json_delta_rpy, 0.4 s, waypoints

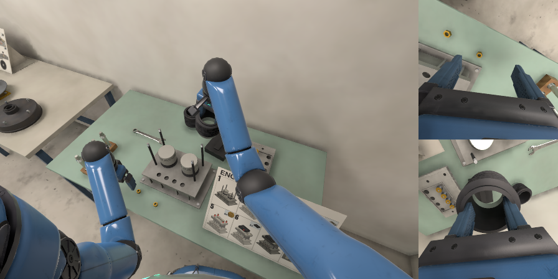R 619 97 354, 20 12 -97, 35 92 18, 54. L 395 421 140, 0 0 -100, 0 100 0, 94. Base. Camera 108 13 881, 61 10 -79, 17 -99 0

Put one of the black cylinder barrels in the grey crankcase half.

{"right": {"position": {"x": -43.3, "y": 80.6, "z": 39.7}, "rotation": {"roll": 2.6, "pitch": -2.5, "yaw": 5.0}, "grip": 0.77}, "left": {"position": {"x": -1.9, "y": -0.2, "z": 0.9}, "rotation": {"roll": 0.0, "pitch": -0.2, "yaw": 0.0}}, "base": {"forward": -0.1, "left": 0.1, "turn_left": 0.0}}
